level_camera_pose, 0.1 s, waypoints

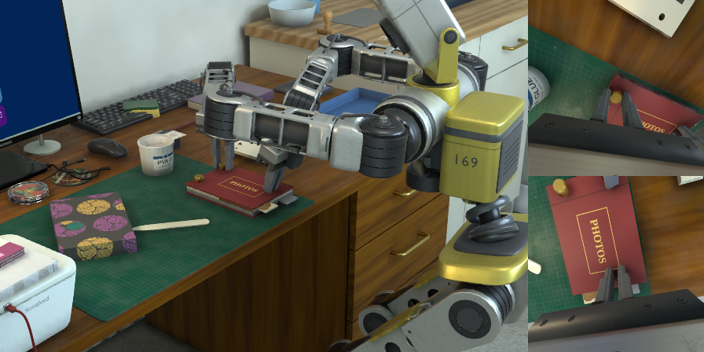R 6 802 1729, -27 94 22, 64 0 77, 9. L -103 800 1846, 0 100 0, 89 0 -46, 21. Base. Camera 843, 0 41 91, 100 1 0
R502701682473594522564500577009 L474700712500600500589500454021 B500500500

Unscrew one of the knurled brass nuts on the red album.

R502701682473594522563500578010 L474700712500600500591500542000
